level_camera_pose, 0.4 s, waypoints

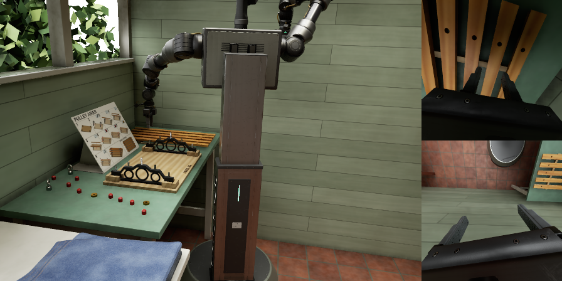R 430 79 2097, 0 100 0, -100 0 -7, 110. L -383 587 2193, 1 100 0, 19 0 98, 45. Base. Camera 642, 1 30 96, 100 -3 0
R607520774500600500400500493110 L404647798501600500519500598045 B500500500

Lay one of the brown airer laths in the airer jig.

L404656799500600500520500598045
